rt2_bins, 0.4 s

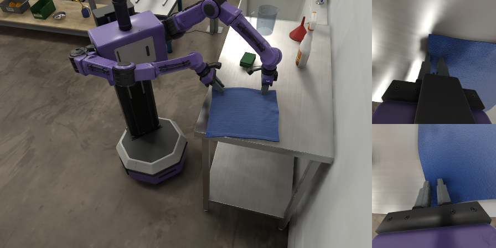R 409 316 920, 38 50 -78, 80 -60 0, 19. L 535 490 916, 1 1 -100, 80 -60 0, 19. Camera 1306 -314 1951, -58 27 -77, 48 88 -5

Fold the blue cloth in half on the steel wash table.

0 128 128 128 128 128 128 223 128 128 127 127 129 128 222
